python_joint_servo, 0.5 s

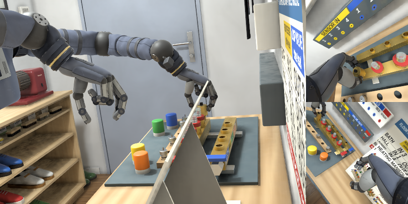R joints 117 66 -117 134 -117 61 -116, 458 -217 215, 1 0 -100, 98 20 1, 46, tips 15 16 124, 24 77 125, 6 77 125, -10 40 66, -21 39 59. L joints 76 41 -86 86 49 -61 58, 661 220 100, 0 1 -100, -100 -7 0, 27, tips 16 -26 124, 24 -68 125, 6 -68 124, -10 -41 59, -21 -40 53. Torso joints 755. Base. Camera 688 -990 399, -15 97 -21, 98 12 -14
right.servo_j([2.039, 1.159, -2.046, 2.331, -2.050, 1.062, -2.025])
right.gripper.move(0.046)
right.move_thumb(0.015, 0.016, 0.124)
right.move_index(0.024, 0.077, 0.125)
right.move_middle(0.006, 0.077, 0.125)
right.move_ring(-0.010, 0.040, 0.066)
right.move_little(-0.021, 0.039, 0.059)
left.servo_j([1.325, 0.721, -1.504, 1.494, 0.854, -1.073, 1.010])
left.gripper.move(0.027)
left.move_thumb(0.016, -0.026, 0.124)
left.move_index(0.024, -0.068, 0.125)
left.move_middle(0.006, -0.068, 0.124)
left.move_ring(-0.010, -0.041, 0.059)
left.move_little(-0.021, -0.040, 0.053)
torso.move(0.755)
base.move(0.000, 0.000, 0.000)

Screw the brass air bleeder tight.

right.servo_j([2.040, 1.157, -2.045, 2.330, -2.048, 1.063, -2.026])
right.gripper.move(0.045)
right.move_thumb(0.014, 0.016, 0.124)
right.move_index(0.024, 0.076, 0.125)
right.move_middle(0.006, 0.076, 0.125)
left.servo_j([1.329, 0.757, -1.480, 1.285, 1.563, -0.818, -0.237])
left.gripper.move(0.012)
left.move_thumb(0.015, -0.038, 0.121)
left.move_index(0.023, -0.063, 0.124)
left.move_middle(0.006, -0.064, 0.123)
left.move_ring(-0.010, -0.042, 0.057)
left.move_little(-0.021, -0.041, 0.051)
